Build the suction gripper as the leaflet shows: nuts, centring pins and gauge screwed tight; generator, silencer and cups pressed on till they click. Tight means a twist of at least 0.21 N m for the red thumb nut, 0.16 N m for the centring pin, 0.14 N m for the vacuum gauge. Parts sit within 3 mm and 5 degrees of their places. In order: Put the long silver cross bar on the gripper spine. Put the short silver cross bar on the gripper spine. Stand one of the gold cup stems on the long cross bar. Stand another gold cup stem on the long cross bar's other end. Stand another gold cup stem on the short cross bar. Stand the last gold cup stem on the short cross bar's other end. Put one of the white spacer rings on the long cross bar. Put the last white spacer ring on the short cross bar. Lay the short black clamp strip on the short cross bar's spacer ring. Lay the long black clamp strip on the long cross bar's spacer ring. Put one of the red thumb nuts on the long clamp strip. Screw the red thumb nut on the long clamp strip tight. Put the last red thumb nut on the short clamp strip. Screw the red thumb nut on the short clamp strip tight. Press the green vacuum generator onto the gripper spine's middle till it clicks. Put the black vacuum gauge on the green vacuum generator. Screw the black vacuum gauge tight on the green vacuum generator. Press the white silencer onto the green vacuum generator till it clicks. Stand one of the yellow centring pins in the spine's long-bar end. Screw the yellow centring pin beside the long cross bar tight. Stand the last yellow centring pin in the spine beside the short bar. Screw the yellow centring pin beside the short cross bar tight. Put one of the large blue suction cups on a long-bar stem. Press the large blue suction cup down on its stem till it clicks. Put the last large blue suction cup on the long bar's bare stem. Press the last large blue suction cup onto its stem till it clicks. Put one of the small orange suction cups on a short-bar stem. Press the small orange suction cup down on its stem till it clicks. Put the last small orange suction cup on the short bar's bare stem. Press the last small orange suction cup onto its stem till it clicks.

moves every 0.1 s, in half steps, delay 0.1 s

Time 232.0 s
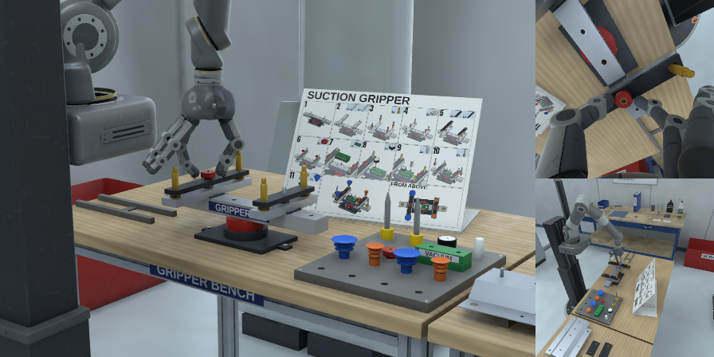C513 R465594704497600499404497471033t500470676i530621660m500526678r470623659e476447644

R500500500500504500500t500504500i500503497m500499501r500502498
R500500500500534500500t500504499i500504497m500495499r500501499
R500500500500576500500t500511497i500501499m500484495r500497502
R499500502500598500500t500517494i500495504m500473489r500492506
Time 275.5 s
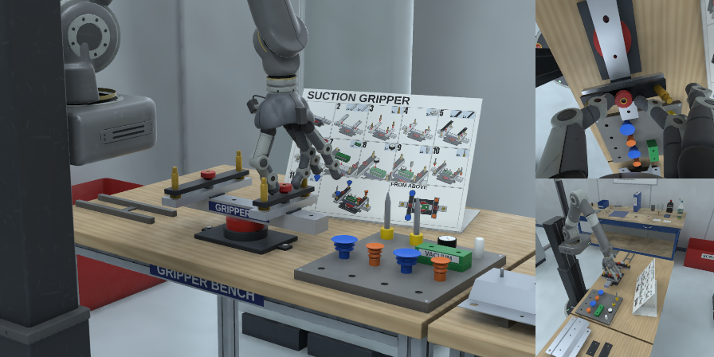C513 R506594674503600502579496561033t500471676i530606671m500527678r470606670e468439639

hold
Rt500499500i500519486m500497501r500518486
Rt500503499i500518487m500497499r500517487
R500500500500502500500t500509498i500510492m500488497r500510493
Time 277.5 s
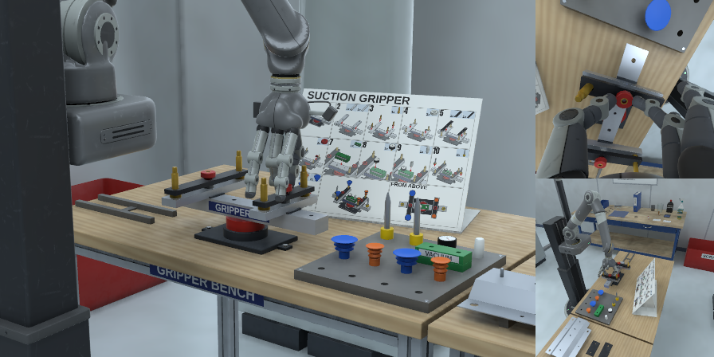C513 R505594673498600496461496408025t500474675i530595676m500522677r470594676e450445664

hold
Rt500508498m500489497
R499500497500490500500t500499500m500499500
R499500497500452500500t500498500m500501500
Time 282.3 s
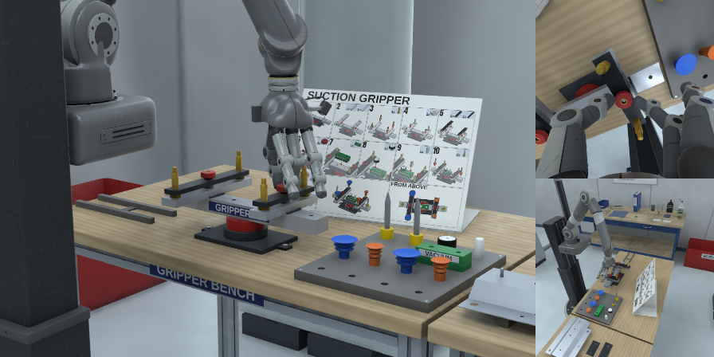C513 R506594673502600497559496419031t500471676i530599675m500524677r470609670e456441654

R500500500500388500500
R500498500500390500500t500501499e533492456
R500498500500390500500
R502500501501390503500
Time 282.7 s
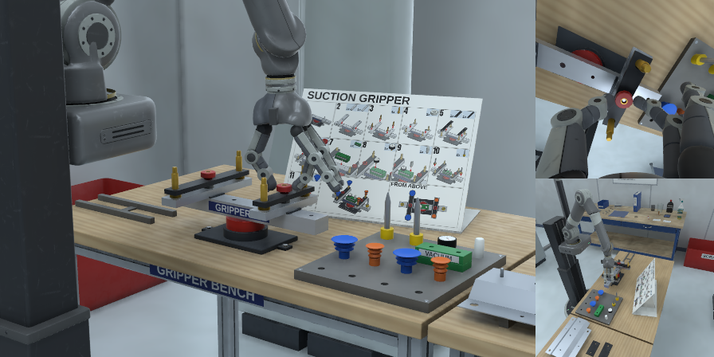C513 R506594673504600499600496494031t500471675i530599675m500525677r470608670e463439645

R501500503501390503500t500501500
R500500500500396500500
R500500500500438500500
R500500500500480500500
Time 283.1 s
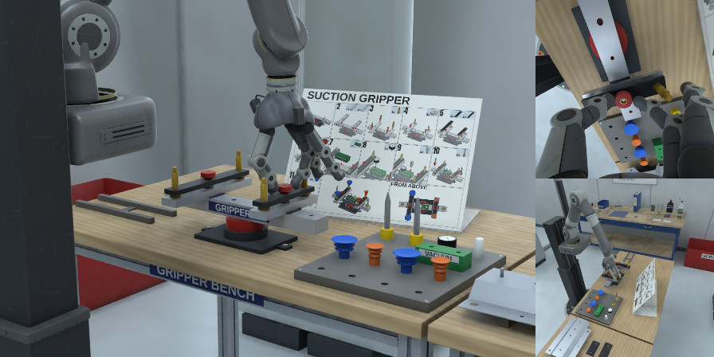C513 R506594674503600502580496560030t500471675i530599675m500525677r470608670e468439639

hold
hold
Rt500500501i500525482m500502501r500516487
R500500500500502500500t500504499i500523484m500495499r500515488
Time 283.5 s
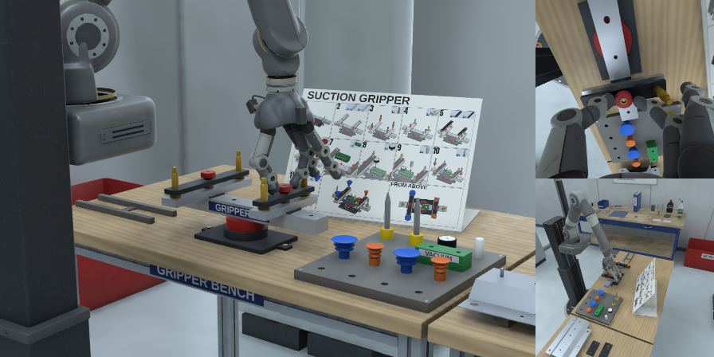C513 R506594674503600502579496561031t500471675i530603673m500525677r470611669e468439638

R500500500500504500500t500511497i500513491m500485495r500509493
R500500500500510500500t500517494i500494504m500475490r500499500
R500500500500548500500t500515495i500492506m500480492r500494505
R500500500500590500500t500515495i500492505m500479492r500493505
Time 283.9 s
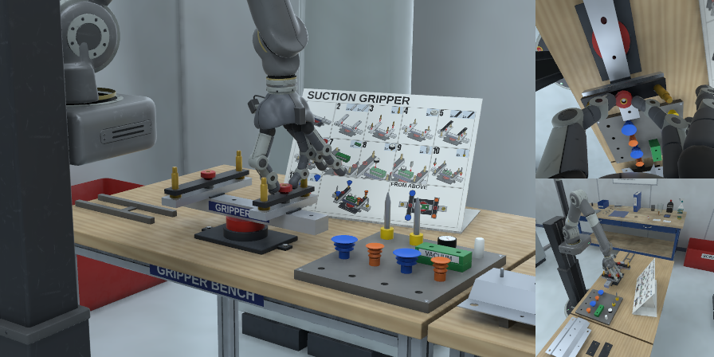C513 R506594674503600501589496546025t500473675i530613666m500521676r470614666e467439640

R500500500500608500500t500516495i500492505m500478492r500496503
R501500498500612500500t500516494i500492505m500477491r500497502
R501500498500612500500t500518494i500492505m500475491r500496502
R500500500500612500500i500492505r500498501
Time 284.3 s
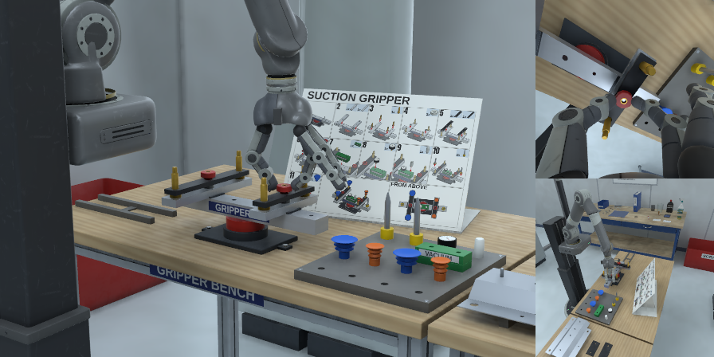C513 R506594673503600499588497452024t500474675i530603672m500521676r470608670e461440649

R500500500500612500500i500492504r500497502
R498502499498612499500m500475490r500494503
R498502499498612499500
R498502499500604500500t500517494i500497501m500476490r500497502e479512530
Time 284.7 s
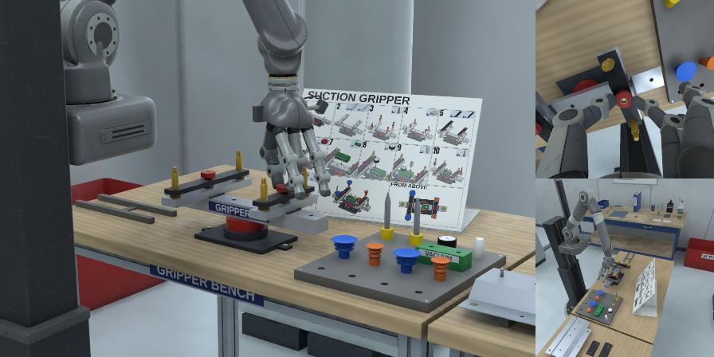C513 R505594673501600497530497405024t500474675i530596676m500521677r470602673e454442657

R500502500500562500500m500477490r500496502
R500502500500520500500
Rt500516495m500477491r500499500
Rr500498500
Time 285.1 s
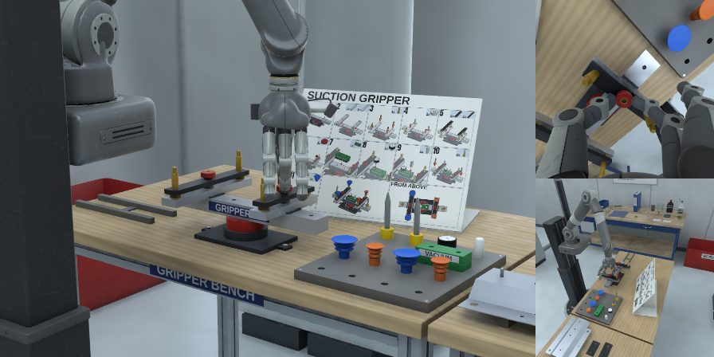C513 R505594673500600497501497400024t500474675i530594676m500521677r470599674e453443660

Rt500512496m500482493r500499500
Rt500504499m500494498r500499501
R500502500500488500500t500499500m500501500
R500502500500448500500t500498500m500502500
R501502498500408500500t500498500
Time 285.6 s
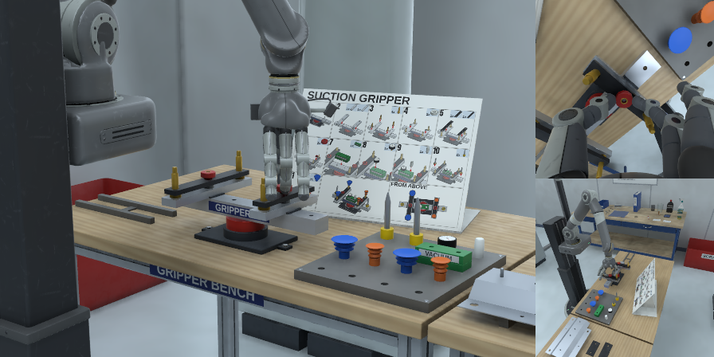C513 R505594673501600497519497402028t500472675i530594676m500524677r470599675e454442658

R501500498500390500500
R500500500500386500500
R500500500500388500500
R500500500500388500500
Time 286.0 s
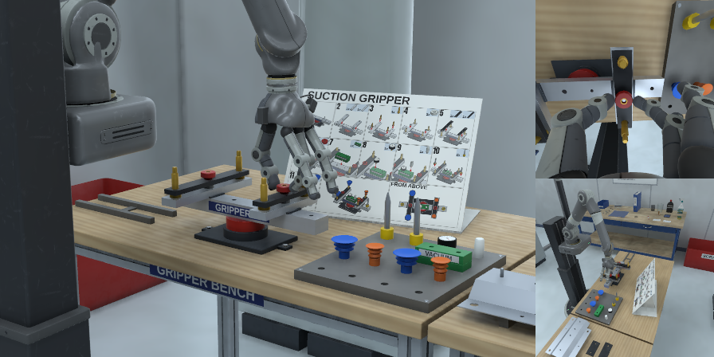C513 R506594673503600498587496451030t500471676i530594676m500524677r470599675e459440651

R502500501500388500500
R502498501499388502500
R500498500499388502500
R500500500502396501500
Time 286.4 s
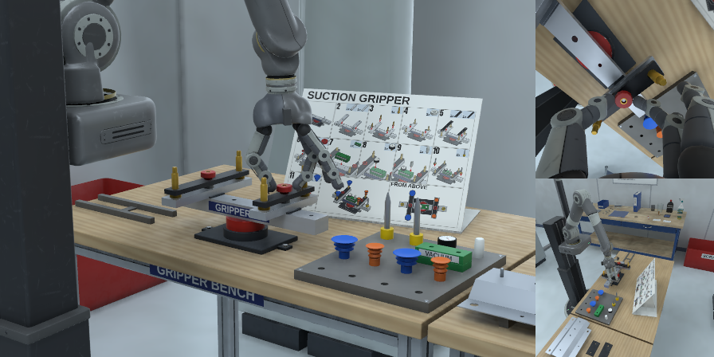C513 R506594674503600501589496546031t500471676i530594676m500524677r470598675e465439642

R500500500502438501500t500500499e526500470
R500500500500480500500
hold
hold
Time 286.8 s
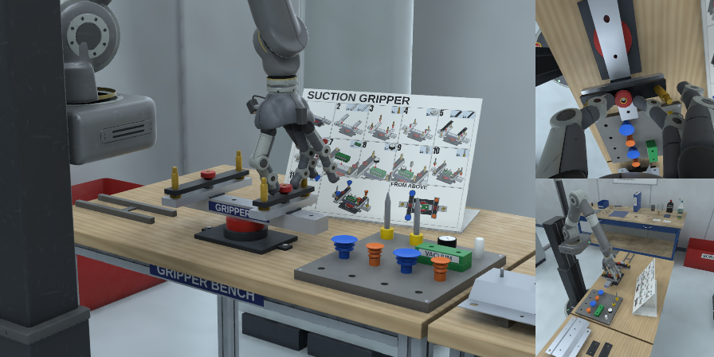C513 R506594674503600502579496561031t500470675i530594676m500524677r470598675e468439639

Rt500498501i500530481m500499501r500526482
R500500500500504500500t500502500i500529482m500495499r500525483
Rt500509498i500518489m500485495r500515490
R500500500500508500500t500517495i500496503m500475490r500499500
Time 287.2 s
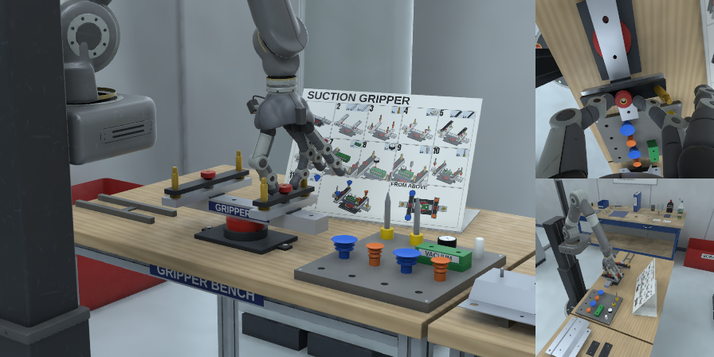C513 R506594674503600502581496559026t500472675i530620661m500521677r470620661e468439639

R499500497500542500500t500518494i500492506m500475489r500493506
R499500497500580500500t500518494i500492506m500475489r500492506
R498500499500596500500i500492505r500492505
R500500500500600500500i500492505m500474489r500492505
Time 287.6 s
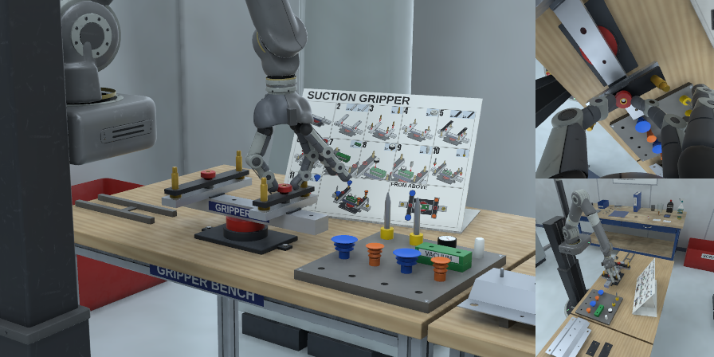C513 R506594674504600500599496512025t500473675i530611668m500521676r470612668e464439644

R501500498500600500500i500492505r500493504
R500500500500600500500i500492505r500492505
R498500499500602500500i500493504r500492505
R498500499500600500500
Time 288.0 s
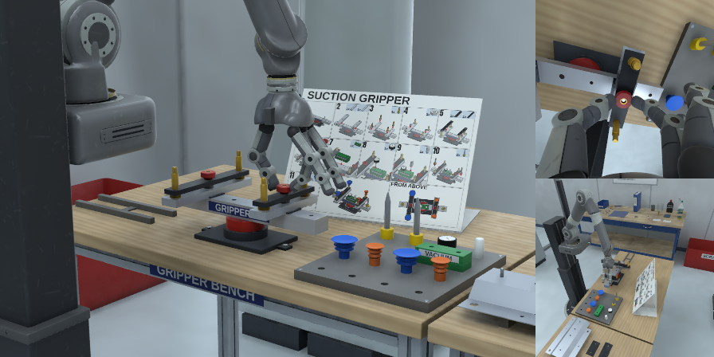C513 R506594673502600498578497438024t500473675i530601674m500521676r470602673e459440652

R498500499500600500500
R498500499498592499500e481510526
R500500500498556499500
R500500500500518500500
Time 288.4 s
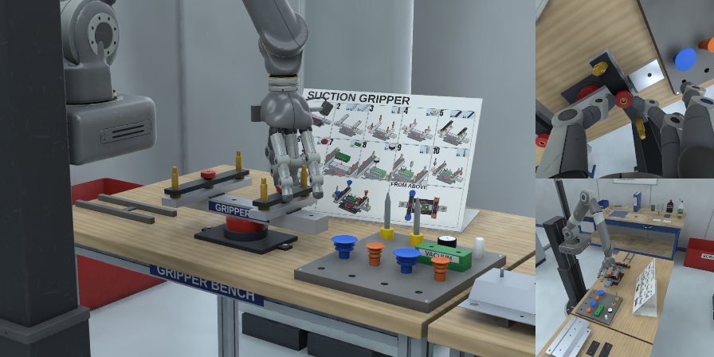C513 R505594673501600496526496404024t500473675i530599675m500521676r470599675e455442657

hold
hold
Rt500509498i500499500m500487496
R500500500500492500500t500499500i500501500m500499500
R500500500500460500500t500498500i500501500m500501500
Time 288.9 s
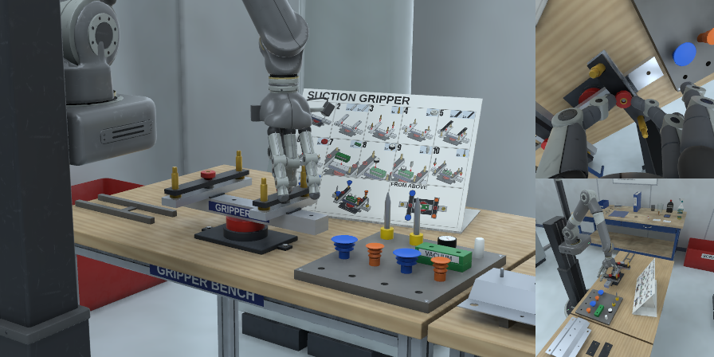C513 R505594673501600497528496404026t500473675i530599675m500521677r470599675e455442657

R500500500500426500500t500497500m500502500
R502500501500410500500i500499500
R502500501500406500500
R500500500500408500500t500500499m500500499
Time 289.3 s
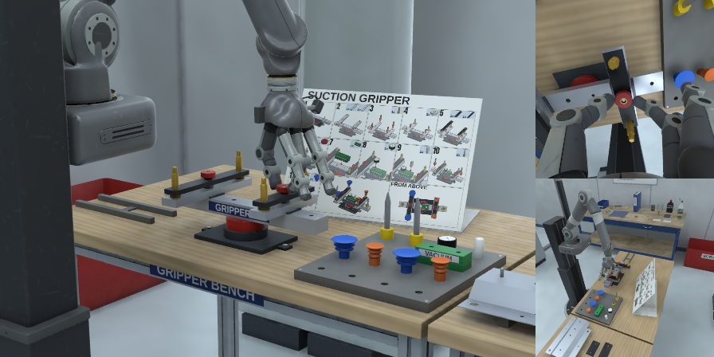C513 R506594673503600497575496433031t500470675i530599675m500524677r470599675e459440651

R500500500502414501500t500501499
R500500500502448501500
R500500500500484500500t500501500
hold
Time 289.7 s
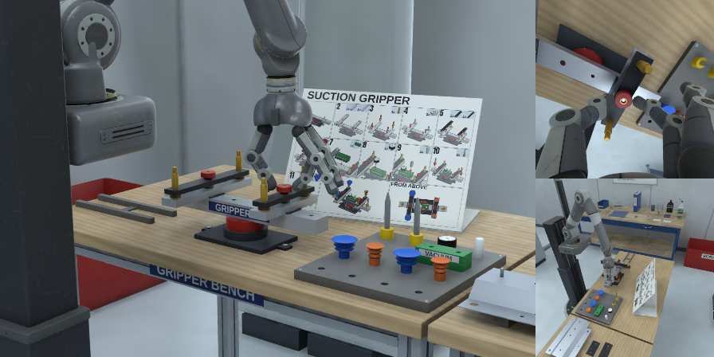C513 R506594673503600499598496479030t500471674i530599675m500524676r470599675e462440647

hold
R501504498
R501510498
hold
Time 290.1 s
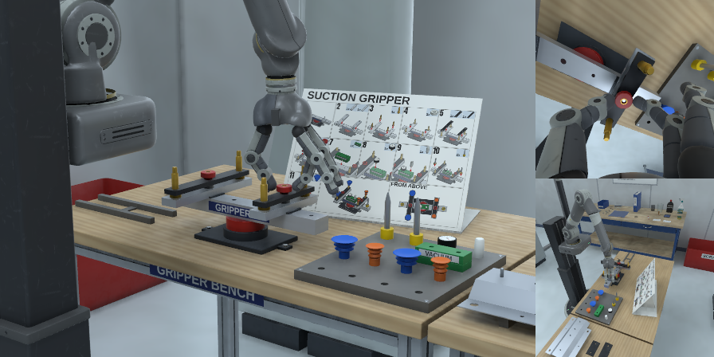C513 R506595673504600499598496478030t500471675i530599675m500524676r470599675e462440648

hold
hold
Rt500502501i500526482m500499501r500526482
Rm500499502
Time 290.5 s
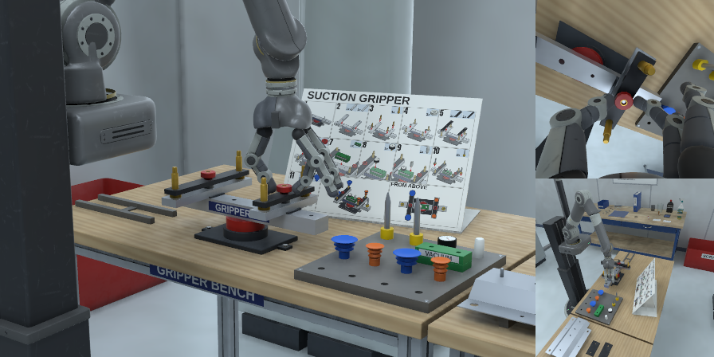C513 R506596673504600499598496478030t500471675i530599674m500524676r470600675e463440648

Rt500498501
Rm500497501
Rm500495500
Rt500501500m500498499
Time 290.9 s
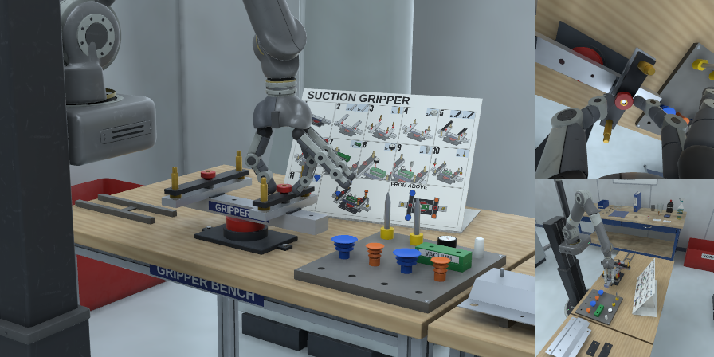C513 R506596673504600499598496478030t500470676i530624657m500523679r470624657e463440648

Rt500512497i500497502m500482493r500497502
Rt500524491i500494505m500466483r500493506
Rt500532486i500493506m500455474r500493506
Rt500530487i500492506r500492506
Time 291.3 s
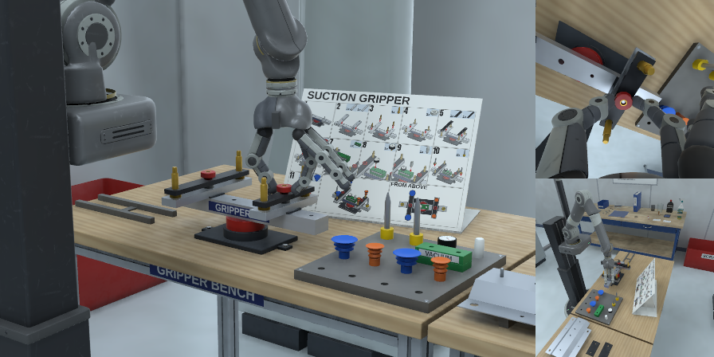C513 R506596673504600499598496478024t500473675i530620661m500520677r470619662e463440648

Rt500530487i500492506m500455474r500492506
Ri500492506r500492506
Ri500492505r500492505
Ri500492505r500492505
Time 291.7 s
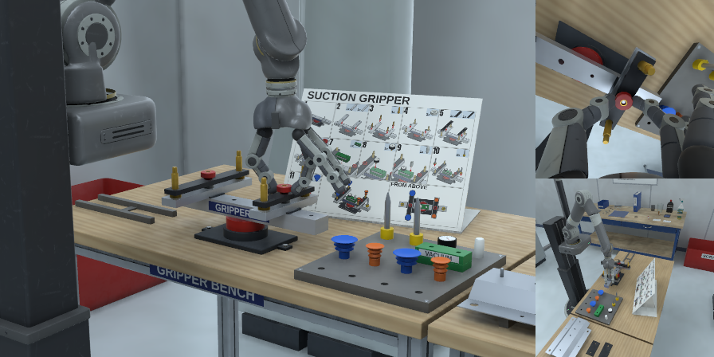C513 R506596673504600499598496478024t500473675i530611668m500520677r470610668e463440648

Ri500492505r500492505
Ri500492505r500492505
Ri500492505r500493504
hold
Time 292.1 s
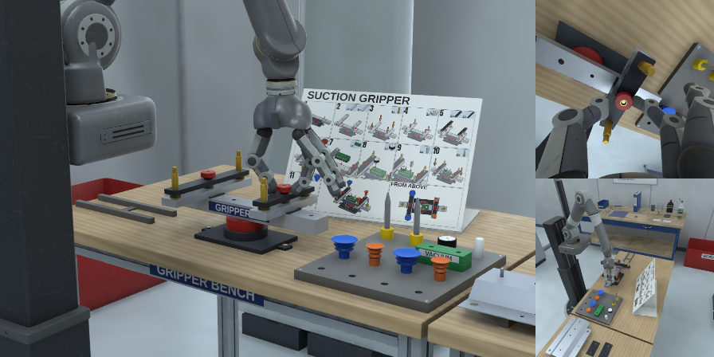C513 R506596673504600499598496478024t500473675i530600675m500520677r470600675e463440648

hold
R500498500500536500500i500499500r500498500
R500498500500574500500
R500498500500584500500r500498501
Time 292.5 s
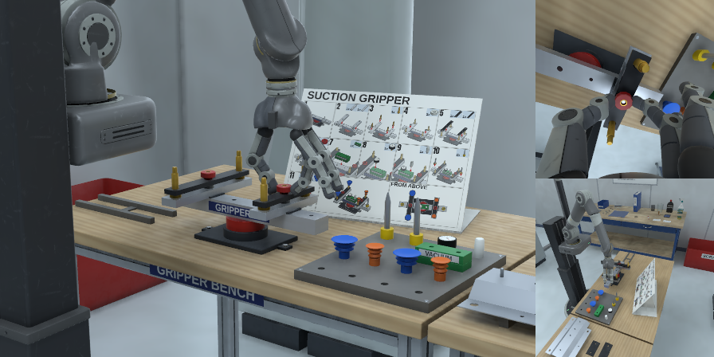C513 R506596673503600498588496452024t500473675i530597676m500520677r470597675e461441651

R500498500500578500500i500498500r500497501
R500498500500548500500
R500496500500516500500
hold
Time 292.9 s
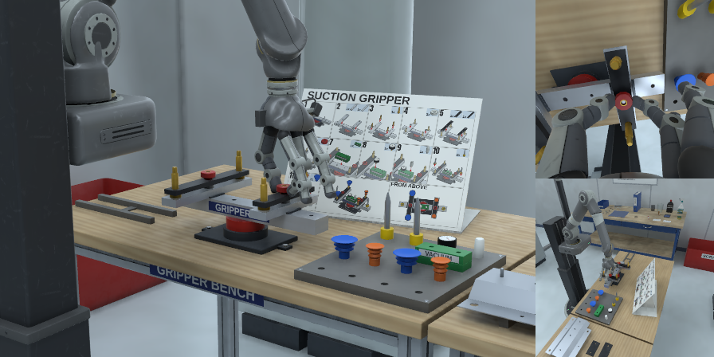C513 R506596673502600497564496424024t500473675i530595676m500520677r470594676e458442654

R500498500
R500498500500504500500
R500498500500516500500
R500498500500526500500
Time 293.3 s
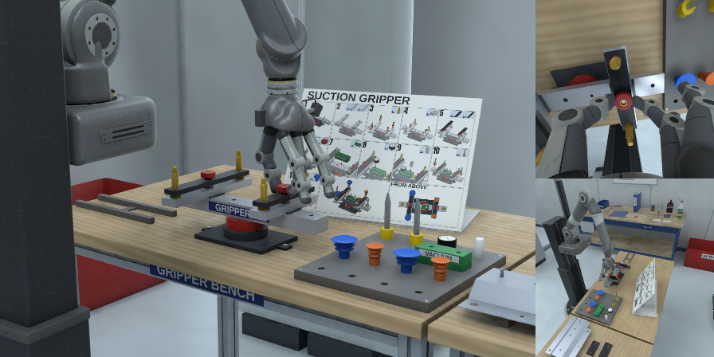C513 R506596673502600497561496421024t500473675i530595676m500520677r470594676e457442655

R500498500500520500500
hold
hold
Rt500523491i500499501m500465483
Rt500508498i500499500m500487496
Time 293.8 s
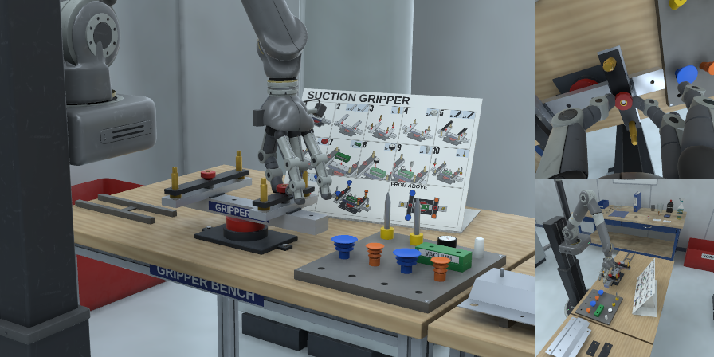C513 R506596673502600497555496416025t500473675i530595676m500521678r470594676e457442656

Rt500499500i500500499m500501500
R500498500t500498500i500501500m500502500
Rt500497500i500501500m500503500
Rt500496500m500503500
Rt500493500i500514493m500509500r500514493
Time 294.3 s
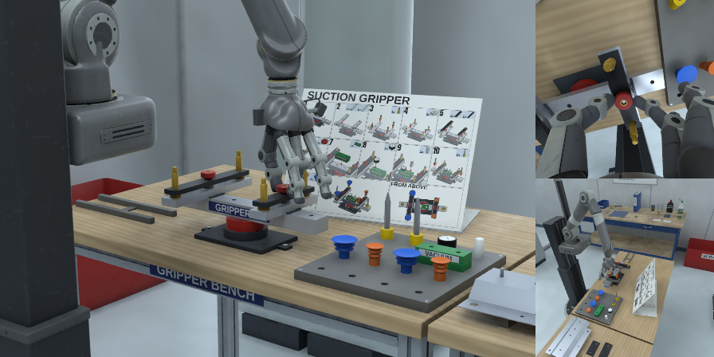C513 R506596673502600497554496416032t500470675i530596676m500524678r470594676e457442656

Ri500520489m500508500r500520489
Rt500498500i500522486
Ri500514490m500502500r500516489
Ri500510492r500512491
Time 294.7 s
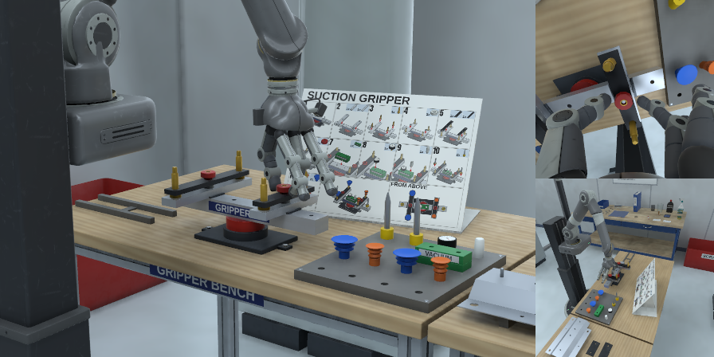C513 R506596673502600497554496416044t500465675i530618663m500532678r470614665e457442656

Ri500506494r500510492
Ri500504497r500506495
hold
hold
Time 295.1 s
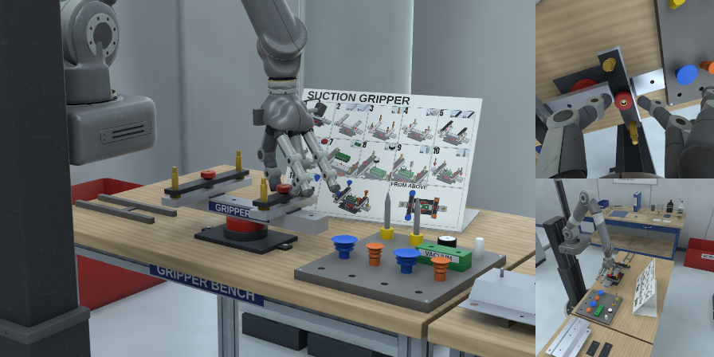C513 R506596673502600497554496416043t500466675i530624657m500532678r470624658e457442656

R500482500
R500466500
R502462496
R506470496
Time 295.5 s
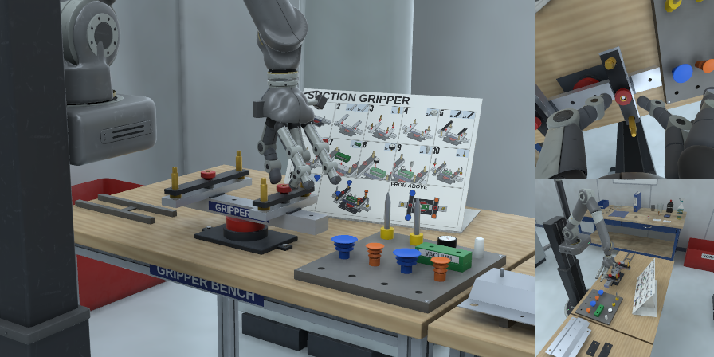C513 R506589673502600497554496416043t500466675i530624657m500532678r470624657e453439653

R505484498
hold
R500500500
hold
hold
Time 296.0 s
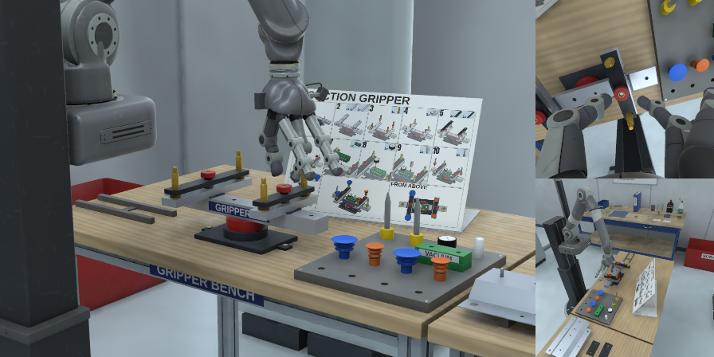C513 R506588673502600497554496416043t500466675i530624657m500532678r470624657e453438652

hold
hold
R500502500
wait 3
Rt500500501
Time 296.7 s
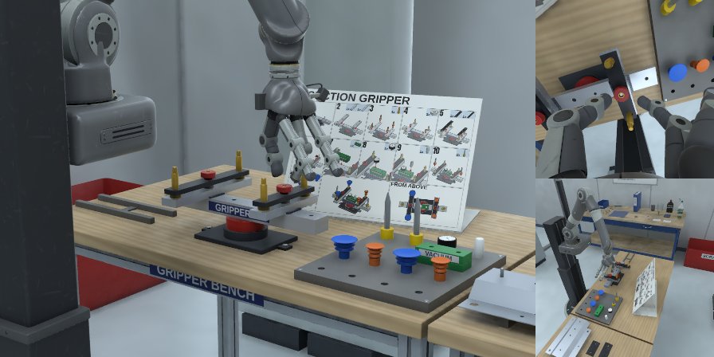C513 R506588673502600497554496416044t500465676i530624657m500532678r470624657e453438652

Rt500492504i500496504m500508503r500496504
Rt500473506i500485511m500526505r500485511
Rt500454503i500474517m500546502r500474517
Rt500450498i500471517m500547498r500475516
Rt500464495i500479511m500531496r500480511
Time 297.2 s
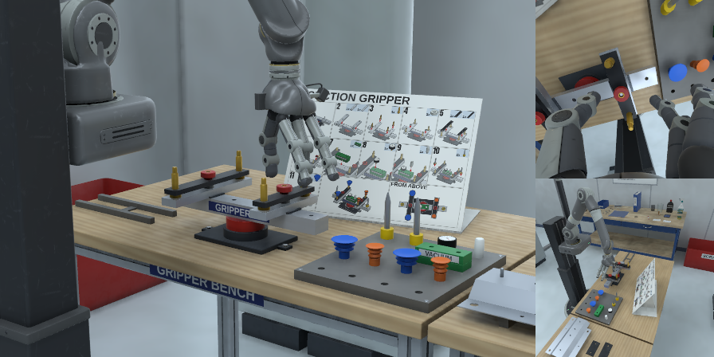C513 R506588673502600497554496416122t500428682i530602673m500573682r470602672e453438652

Rm500518496
Rt500492497
Rt500496498r500497501
R503498499500498500500t500501498i500495500m500497499r500494500
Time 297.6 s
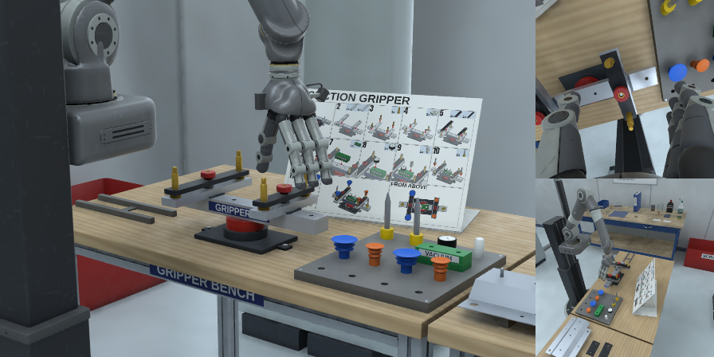C513 R506588673502600497554496416153t500409677i530591678m500590679r470591678e453438652

R512488494500490500500t500510499i500488500m500488500r500487500
R526478488500484500500t500510500i500488500
R544482477502482501500t500510499i500489499m500490499r500490499
R560494469501482503500t500508499i500489499m500490499r500489499
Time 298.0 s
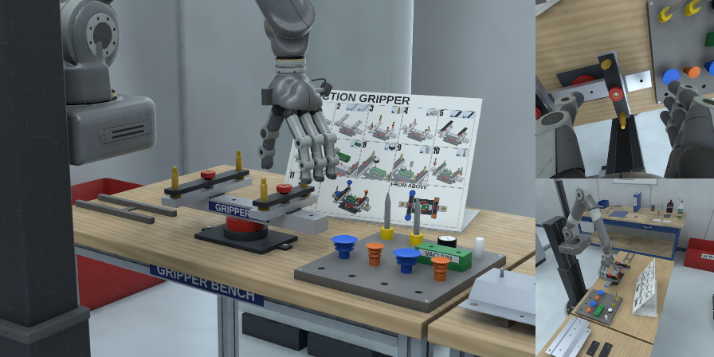C513 R512585670502600497562497422135t500419676i530577678m500578679r470578678e455437649

R560502469499470502500t500507500i500489500m500490500r500489500
R552506474499454502500t500506500i500488500m500488500r500488500
R553508473500444500500t500507500i500487500m500488500r500487500
R560510469502438501500t500508500i500488500m500489500r500488500
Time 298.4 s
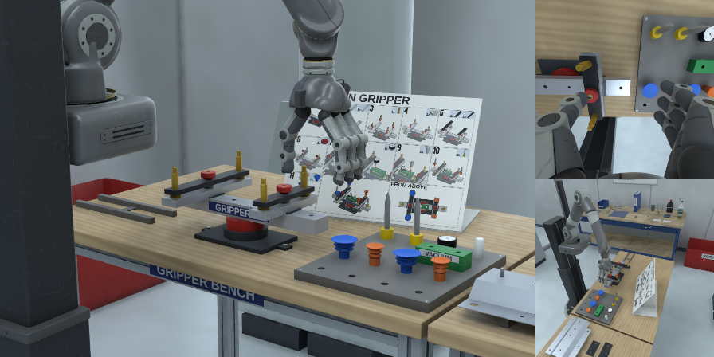C513 R525586663501600497584497446114t500427676i530563678m500564678r470563678e465440644

R568514464501436503500t500508499i500488500m500488500r500488500
R577518460499436502500t500509499i500487500m500488500r500488500
R584520456500436500500t500509500i500488500m500488500r500488500
R586522455502438501500t500510500i500488500m500488500r500488500e569536449
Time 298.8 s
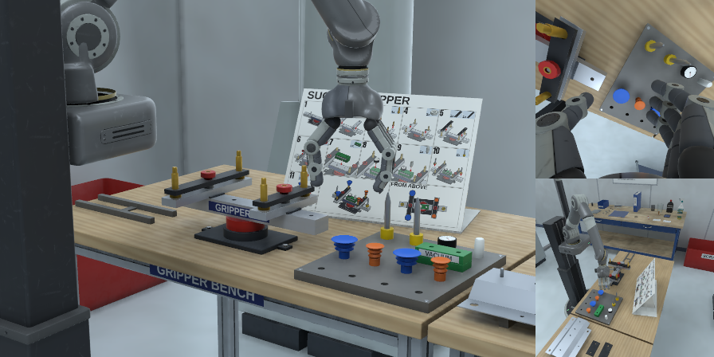C513 R542590655501600498600499494091t500436676i530548678m500550678r470549678e479446637

R584522456502438501500t500511500i500488500m500488500r500488500
R577522460502436501500t500511500i500489500m500488500r500488500
R565520467502436501500t500511500i500495500m500495500r500495500
R557520470501438498500t500512500i500495500m500495500r500495500
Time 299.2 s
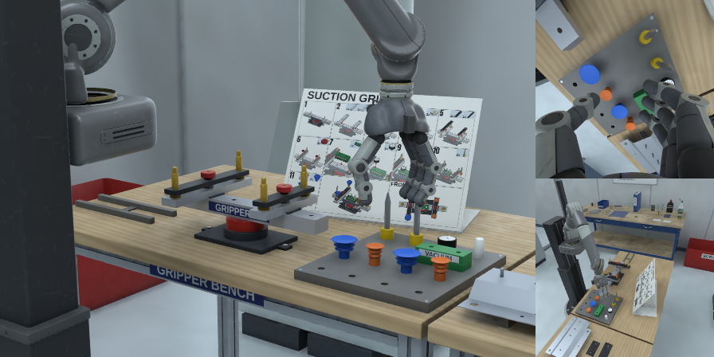C513 R559595646499600499591501542067t500448676i530536678m500537678r470536678e493455626

R553520473501446498500t500512500m500496500
R551522473502456501500t500512500i500498500
R553528473500468500500t500503500i500498500r500498500
R556534472501480498500t500512498i500493499m500492499r500493499
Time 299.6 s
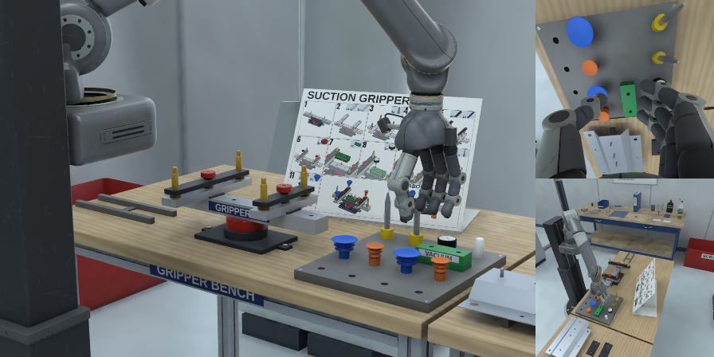C513 R571600639499600499570501571051t500460676i530534678m500534678r470534678e501464620

R544536479501484498500t500502500i500499500m500499500r500499500
R527532486501486498500t500513498i500495499m500495499r500495499
R512522494501490498500t500500501i500504500m500503500r500503500
R504512497501492498500m500503500
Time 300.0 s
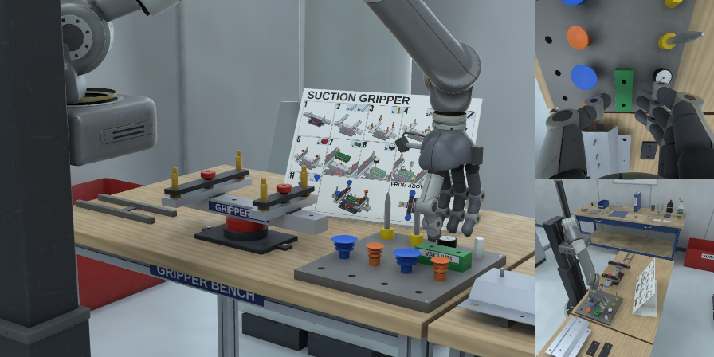C513 R578607636500600500562500578039t500468675i530530677m500530678r470530677e506472617

Ri500504501
R498502499t500498500
hold
hold
hold
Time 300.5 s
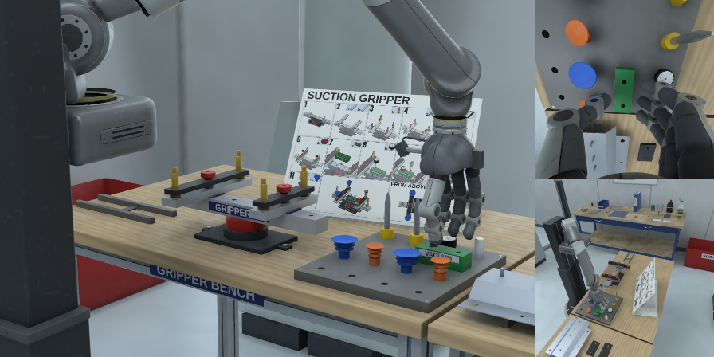C513 R578608636500600500561500579046t500464676i530534678m500533678r470533678e506473616

R500520500
R497538501500502500500
R497542501
R500532500
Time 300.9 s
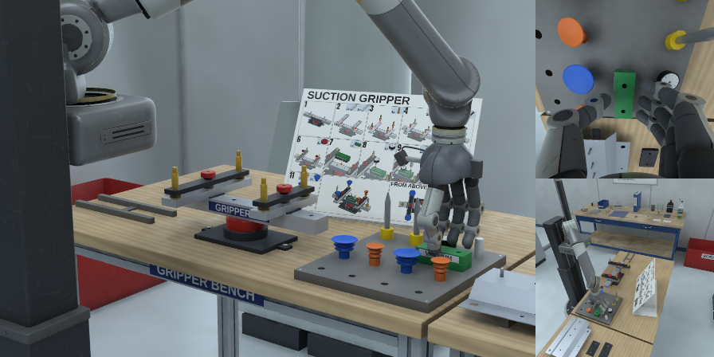C513 R577614636500600500562500579046t500464676i530534678m500533678r470533678e508477617

R498518499
R500504500
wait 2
Rt500505500i500495500m500496500r500496500
hold
